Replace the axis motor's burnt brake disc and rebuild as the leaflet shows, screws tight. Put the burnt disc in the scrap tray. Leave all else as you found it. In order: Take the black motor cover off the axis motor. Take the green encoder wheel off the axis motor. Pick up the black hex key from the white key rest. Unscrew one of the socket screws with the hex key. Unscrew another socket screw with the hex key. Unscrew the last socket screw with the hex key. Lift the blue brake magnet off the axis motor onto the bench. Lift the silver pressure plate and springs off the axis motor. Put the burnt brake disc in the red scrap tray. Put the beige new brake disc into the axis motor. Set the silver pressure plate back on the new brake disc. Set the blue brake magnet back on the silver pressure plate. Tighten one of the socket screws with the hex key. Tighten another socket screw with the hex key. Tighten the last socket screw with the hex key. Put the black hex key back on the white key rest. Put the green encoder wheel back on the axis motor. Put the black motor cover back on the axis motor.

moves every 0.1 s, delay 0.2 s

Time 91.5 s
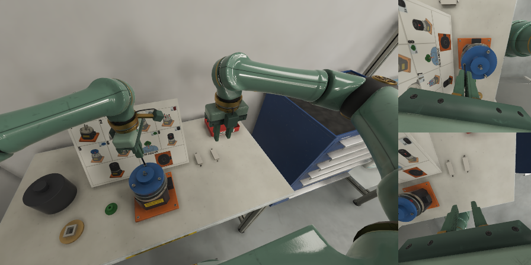C545 R519594335500600500595500532030e589546321 L451603323500600500529501404004e399547275

L501499499499444499500
L501499499499443499500
L501499499499443499500
L501499499499444499500
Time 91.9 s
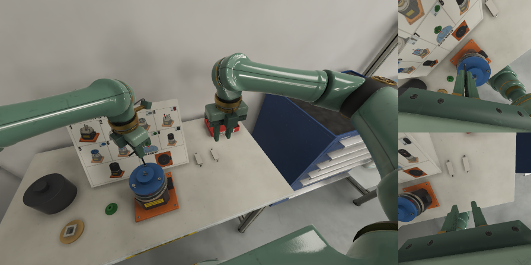C545 R519594335500600500595500532030e589547321 L451603324500600501585501447004e399542275

L501499499499443499500
L501499498499443499500
L501499498499443499500
L501499498500443499500e503488501
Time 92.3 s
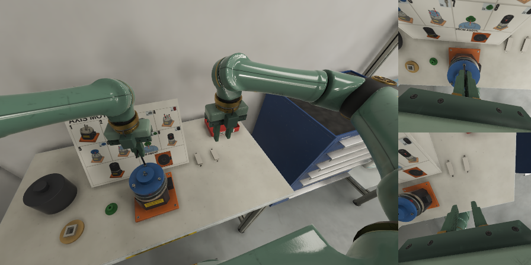C545 R519594335500600500595500532030e589547321 L451603324499600500597500526004e399535276

L501499499500444499500
L501499499499444499500
L501497499499459499500
L500495499500481500500
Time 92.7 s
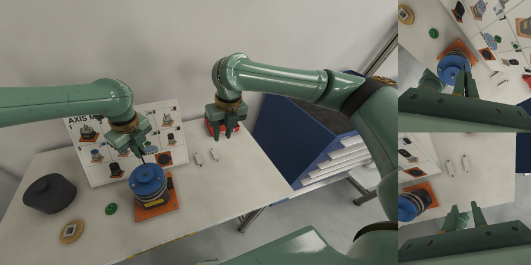C545 R519594335500600500595500532030e589546321 L451602324500600501547500588004e401529276

L500493499500498500500
L500494499500521500500
L500497500500542500500
L500499500500554500500
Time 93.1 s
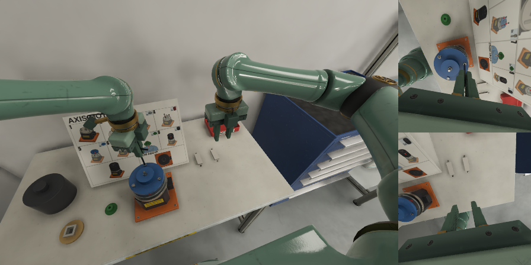C545 R519594335500600500595500532030e589546321 L452601324500600500516500599004e401526276

L500500500500557500500
L500500499501557500500
L500500499501556501500
L500499500501556501500
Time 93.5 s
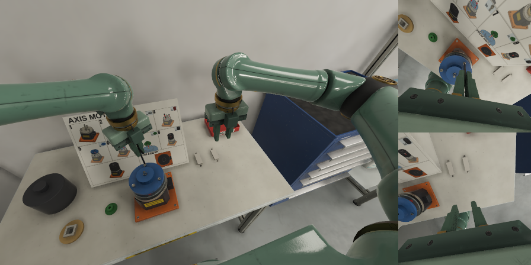C545 R519594335500600500595500532030e589546321 L452600323500600500574500568004e400531276

L500499500500557501500
L500500499500557501500
L500500499500557500500
L500500500500557500500
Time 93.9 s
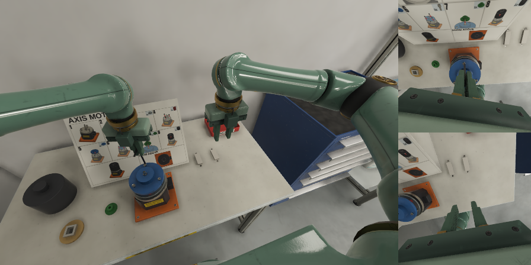C545 R519594335500600500595500532030e589546321 L452600323500600500599500483004e399539275

L499500500500557501500
L500500499501556501500e501519499
L500500499501557500500
L500500499501557500500
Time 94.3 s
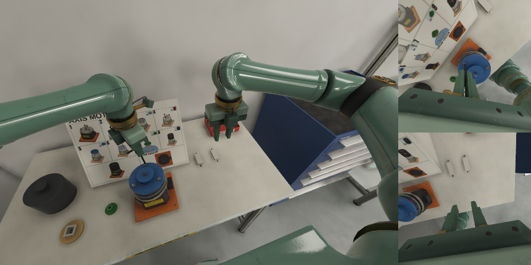C545 R519594335500600500595500532030e589546321 L451600323500600500555500416004e399545275

L500499500501556501500
L500499500501556501500
L500500500500557501500
L500500500500557501500e505518499
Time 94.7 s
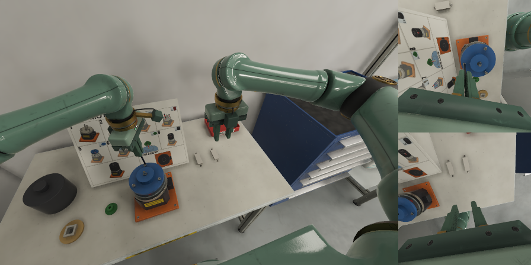C545 R519594335500600500595500532030e589546321 L452600323500600500476500403004e399552274

L500499500501556500500
L500500499501556500500
L500500499501557501500
L500500500500557501500e507517498
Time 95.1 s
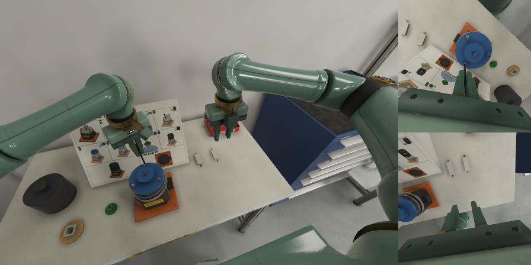C545 R519594335500600500595500532030e589546321 L451600323500600500413500451004e401559274

L500500500500556501500
L500500500500556500500
L500499499501554500500
L500499499501537500500e501503499
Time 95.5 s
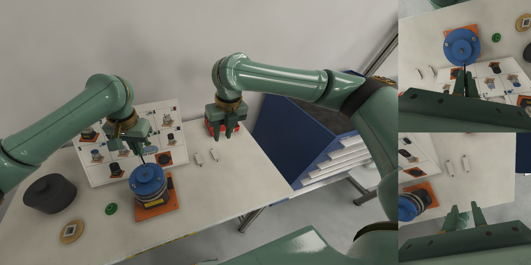C545 R519594335500600500595500532030e589546321 L451601324500600500405500530004e404565273

L500500499500515501500
hold
hold
hold
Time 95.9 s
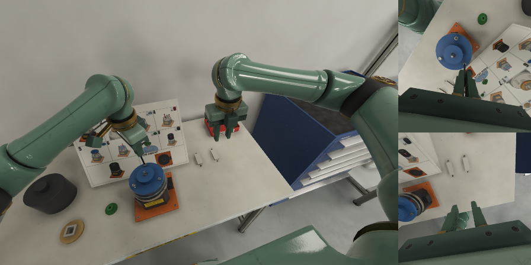C545 R519594335500600500595500532030e589547321 L451601324500600500426500567004e404566273

L500500500
L500502501
L501503501
L501503500
L500502499
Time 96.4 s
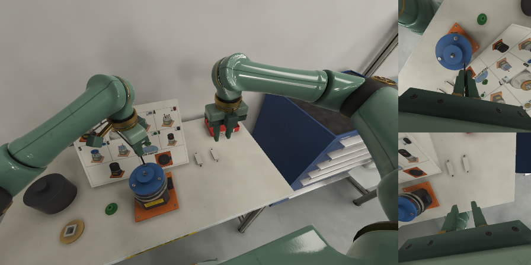C545 R519594335500600500595500532030e589547321 L451602324500600500426500567004e405567273

L500502499501498499500
L500501500500480499500
L500500499500458500500
L500499499500446500500
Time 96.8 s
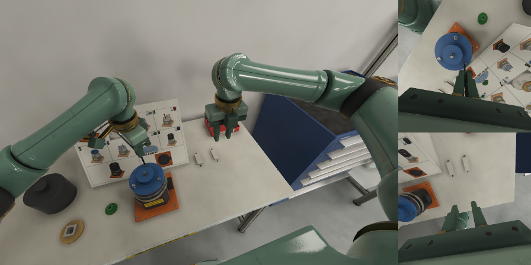C545 R519594335500600500595500532030e589547321 L452603324500600500423500564004e404567273

L500499499500443500500e493486501
L500499499499443499500
L500499499499444499500
L500499498499443499500
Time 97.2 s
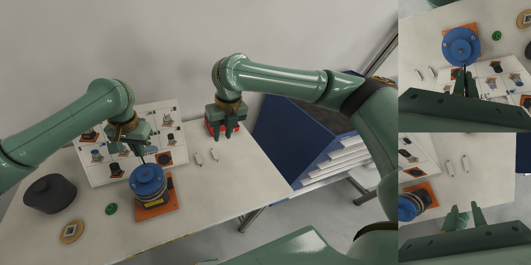C545 R519594335500600500595500532030e589547321 L451603324500600501400500493004e401561273

L501499498499443499500
L501499498499443499500
L501499498499443499500e498487502
L501499499499443499500
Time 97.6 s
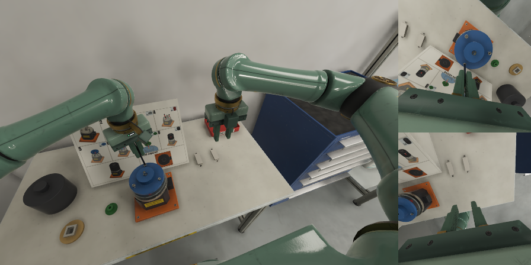C545 R519594335500600500595500532030e589547321 L451603324500600501429500429004e400555274

L501499499499443499500
L501499499499443499500
L501499499499443499500
L501499499499443499500
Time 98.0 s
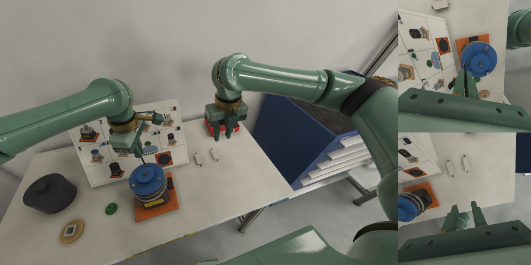C545 R519594335500600500595500532030e589546321 L451603323500600500513500401004e398548275

L501499499499443499500
L501499499499444500500
L501499499499444500500e501487501
L501499499500444499500
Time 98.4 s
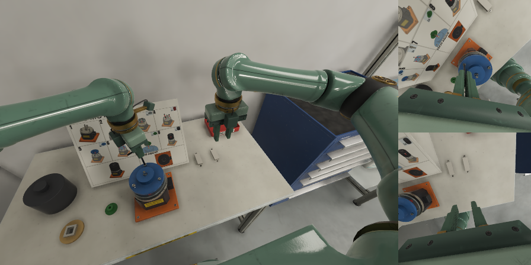C545 R519594335500600500595500532030e589546321 L451603324500600500582500443004e399541275

L500499499500443499500
L500499499499443499500
L501499499499443499500
L501499498499443500500
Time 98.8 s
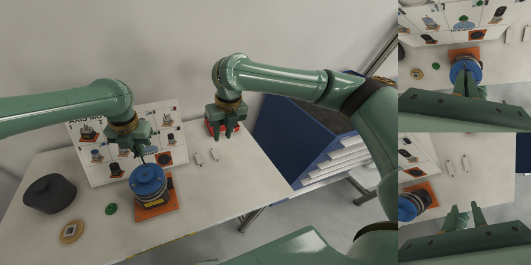C545 R519594335500600500595500532030e589546321 L451602324500600501598500520004e399535276

L501499498499443499500
L500499499499443499500
L500499499500446499500
L500497499500464500500
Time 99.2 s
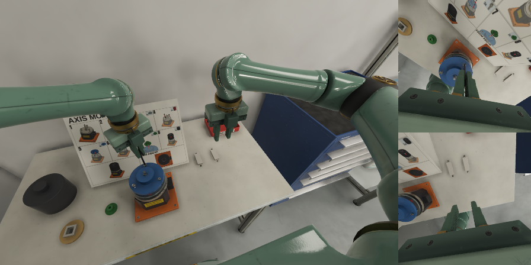C545 R519594335500600500595500532030e589546321 L451602324500600500552500585004e401528276

L500495499500485500500
L500493499499502500500
L500495499500525500500
L500497499500545501500
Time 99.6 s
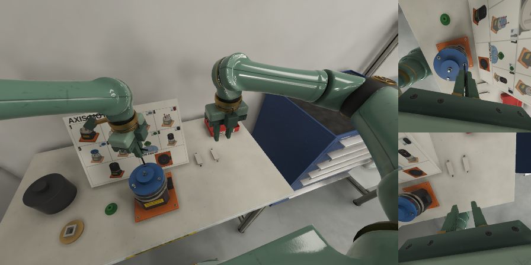C546 R519594335500600500595500532030e589546321 L451601323500600500513500599004e402524276

L500499499500555501500
L500499500500556500500
L500500500500557500500
L500500500501557500500
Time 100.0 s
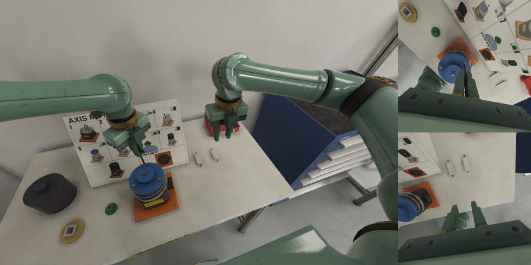C545 R519594335500600500595500532030e589546321 L451600323500600500561500579004e401528276

L500500500501556500500
L500500499501557501500
L500499499500557501500e498519499
L500499500500557501500
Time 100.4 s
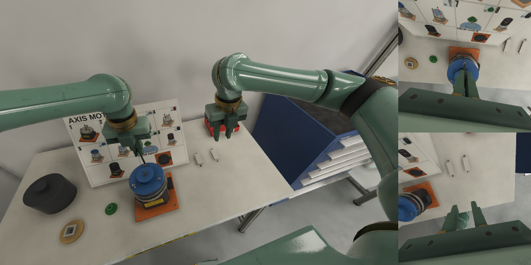C545 R519594335500600500595500532030e589546321 L451600323501600500600499500004e398537275

L500500500500557500500
L500500500501557500500
L500500499501557500500
L500500499501557501500
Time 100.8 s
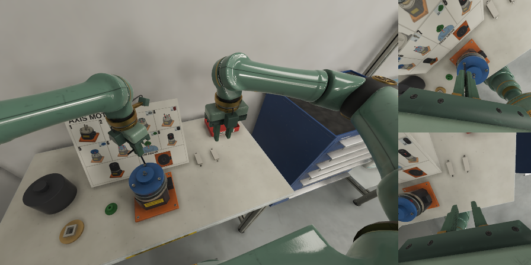C545 R519594335500600500595500532030e589546321 L451600323500600500568499427004e398544275

L500500500501556501500
L500499500500557501500
L500499500500557501500e504518499
L500500499501557500500
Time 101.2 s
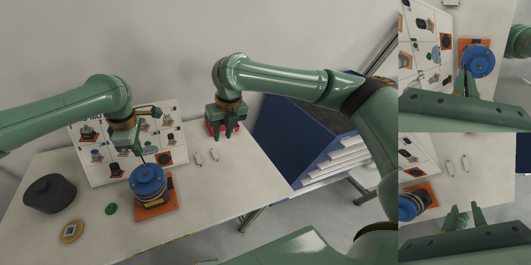C545 R519594335500600500595500532030e589546321 L451600323500600500493500400004e399550275

L500500499501557500500
L500500500501556501500
L500500500500556501500
L500500500500556501500e506517499
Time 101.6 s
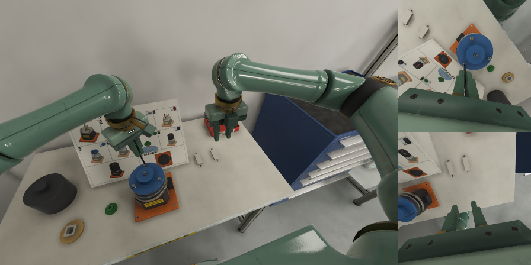C545 R519594335500600500595500532030e589546321 L451600323500600500422500438004e400557274

L500500499501557500500
L500500499501557500500
L500499500501557501500
L500499500500552501500
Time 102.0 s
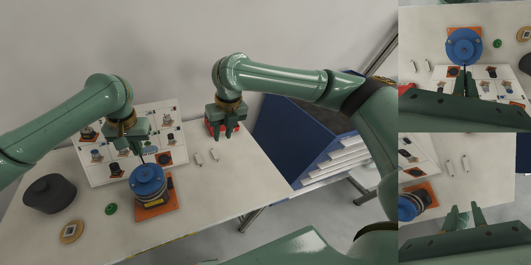C545 R519594335500600500595500532030e589546321 L451600323500600500401500514004e403563273

L501500500500531500500
L500500499500511500500
L500500499
hold
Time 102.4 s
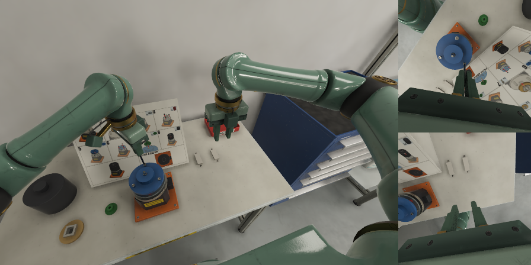C545 R519594335500600500595500532030e589546321 L451600323500600500425500567004e404567273

L500500500500500500500
L500501500
L500502501
L501502500
L501502500
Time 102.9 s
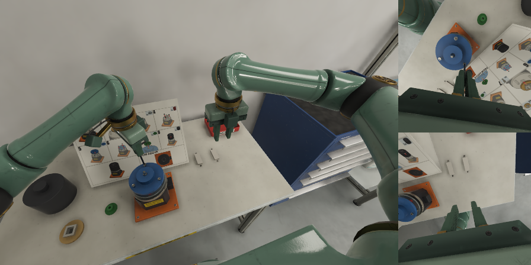C545 R519594335500600500595500532030e589546321 L451601323500600500426500567004e405567273

L500502499
L500502499500495500500
L500501499500475500500
L500500500500455500500
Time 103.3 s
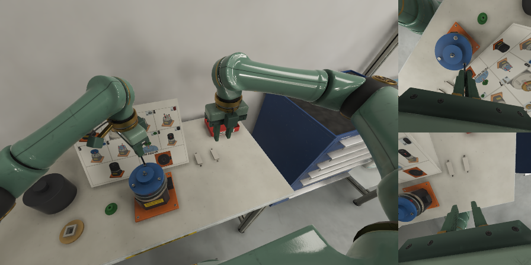C545 R519594335500600500595500532030e589546321 L451602324500600500425500566004e405568273

L499499499500445499500
L499499499499444500500e494486501
L500499499499444500500
L500499499499443500500
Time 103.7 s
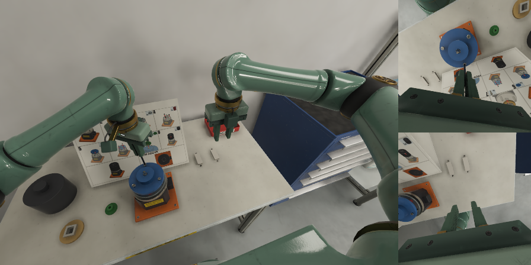C545 R519594335500600500595500532030e589546321 L451602324500600501400500509004e402562273

L500499498500443500500
L501499498499443499500
L501499498499444499500
L501499499499443499500e498487502
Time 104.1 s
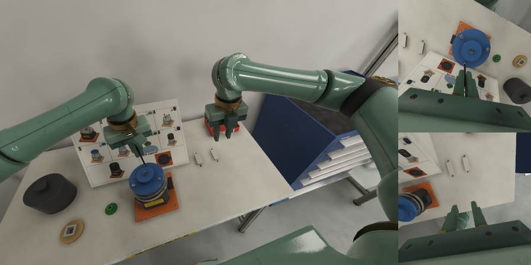C545 R519594335500600500595500532030e589546321 L451602324500600501425500434004e400555274

L501499499499443499500
L501499499499443499500
L501499499500443499500
L501499499500443499500
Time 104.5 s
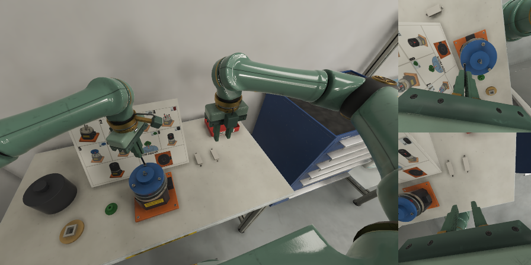C545 R519594335500600500595500532030e589546321 L451602323500600500497500400004e399549274

L501499499499444499500
L501499499499443499500
L501499499499443499500
L501499499499444499500e501488501
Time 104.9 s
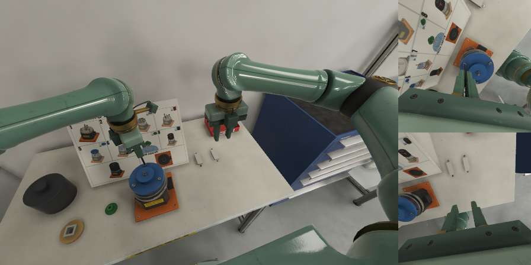C545 R519594335500600500595500532030e589546321 L451602323500600500571500430004e398542275

L500499499499444499500
L500499499499443500500
L501500499499443500500
L501500499500443500500
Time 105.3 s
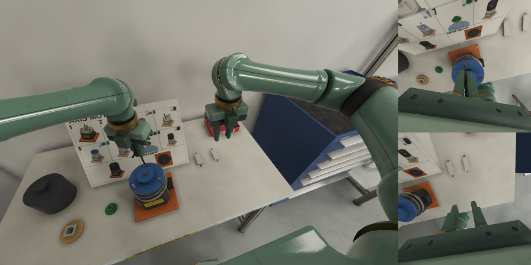C545 R519594335500600500595500532030e589546321 L451602324500600500600500494004e399538275

L500500499500444499500
L500499499500444499500
L500499499499443499500
L500499498499449500500
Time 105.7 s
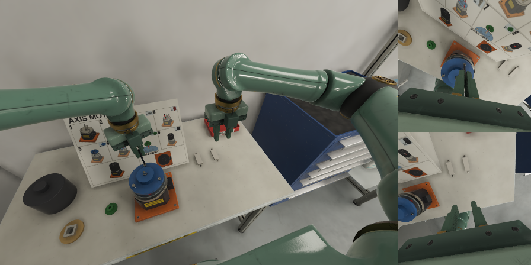C545 R519594335500600500595500532030e589546321 L451602324500600501573500568004e400531276

L500497498500468500500
L500494498500488500500
L500493499499507500500
L500495499499530500500
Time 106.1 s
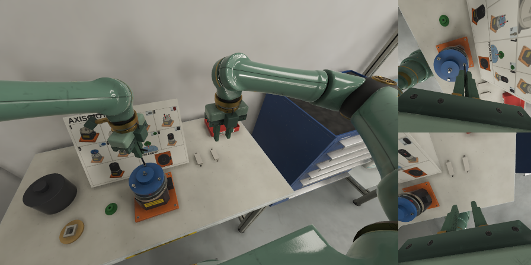C546 R519594335500600500595500532030e589546321 L451602323500600501512499599004e402524276

L500498500500548500500
L500499500501555500500
L500500500501557500500
L500499500500557501500
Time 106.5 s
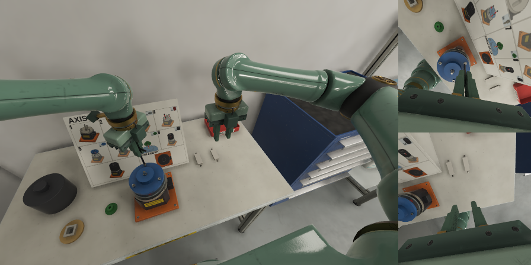C545 R519594335500600500595500532030e589546321 L451600323500600500556500583004e400529276

L500499500500556501500
L500500500500557501500e497520499
L500500499501557500500
L500500499501556500500
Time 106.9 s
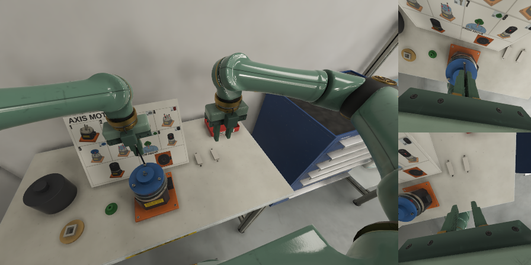C545 R519594335500600500595500532030e589546321 L451600323500600500599500515004e399536275

L500500499500557501500
L500500500500556501500
L500500500500556500500
L500499500501557500500
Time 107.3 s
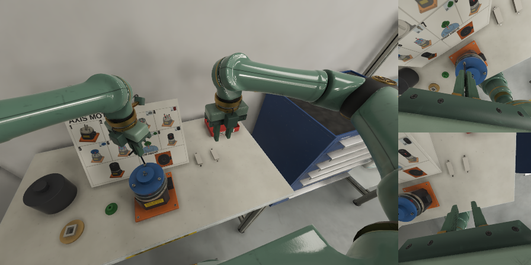C545 R519594335500600500595500532030e589546321 L451600323500600500579500438004e398543275

L500499499501557501500
L500500499501557501500e502518499
L500500500500557501500
L500500500500557501500
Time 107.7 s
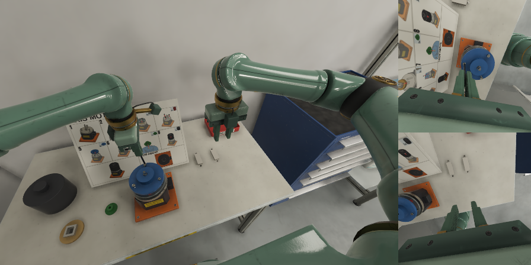C545 R519594335500600500595500532030e589546321 L451600323500600500509500400004e399549275

L500499500501556500500
L500500499501556500500
L500500499501557501500e505518498
L500500500501557501500
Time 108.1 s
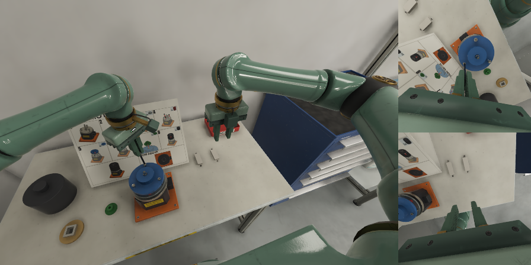C545 R519594335500600500595500532030e589546321 L451600323500600500433500425004e400556274

L500500500500556501500
L500500500500556501500
L500499499500557500500e508518498
L500499499500557500500
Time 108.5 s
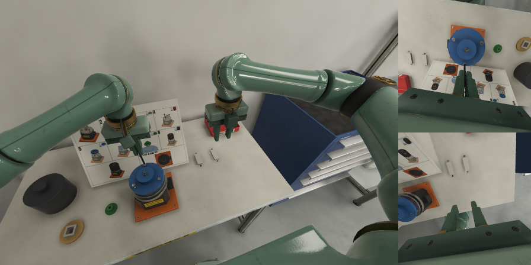C545 R519594335500600500595500532030e589546321 L451600323500600500400500498004e402562274

L500500500501548500500e503508499
L500500500501527501500
hold
L500500499500501500500
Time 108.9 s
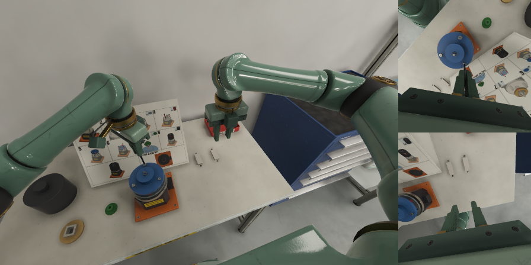C545 R519594335500600500595500532030e589546321 L451600324500600500424500565004e404566273

hold
hold
hold
L501501500
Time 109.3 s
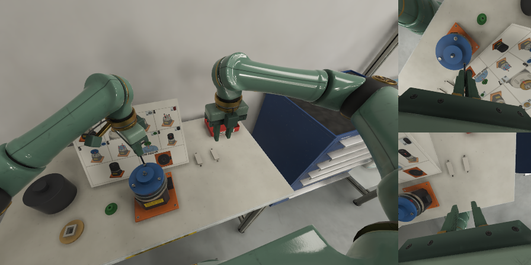C545 R519594335500600500595500532030e589546321 L451600323500600500426500567004e404566273

L501502500
L501503500
L501502500
L500502500
L500501499500492500500
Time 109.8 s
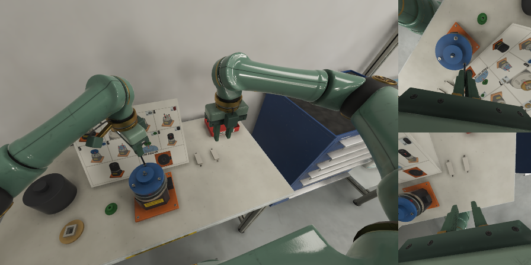C545 R519594335500600500595500532030e589546321 L452601324500600500426500567004e405567273

L500501499500471499500
L500500500500452499500
L501500500499444499500
L501499499499444500500e495485502
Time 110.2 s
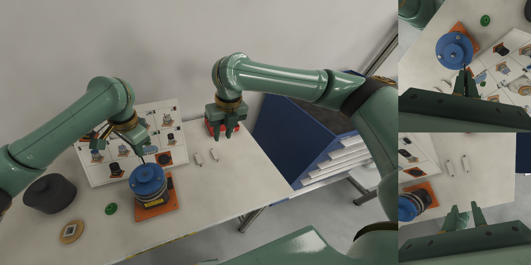C545 R519594335500600500595500532030e589546321 L451602324500600500411500545004e403564273

L501499499500444500500
L501499499500444499500
L501499499500443499500
L501499499499443499500
